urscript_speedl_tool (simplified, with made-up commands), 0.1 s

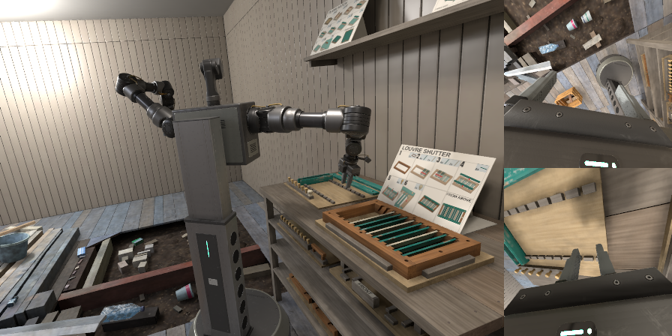R 422 458 1358, -9 95 30, 26 32 -91, 30. L -528 162 1818, 0 100 0, 92 0 -38, 110. Base. Camera 560, -3 24 97, 99 11 0

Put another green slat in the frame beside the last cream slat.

right: speedl(in_tool([0.028, -0.214, 0.066, -0.19, 0.05, 0.07]), a=5)
right: rq_move(185)
left: speedl(in_tool([0.000, 0.000, 0.000, 0.00, 0.00, 0.00]), a=5)
left: rq_move(0)
set_base([0.000, 0.000, 0.00])
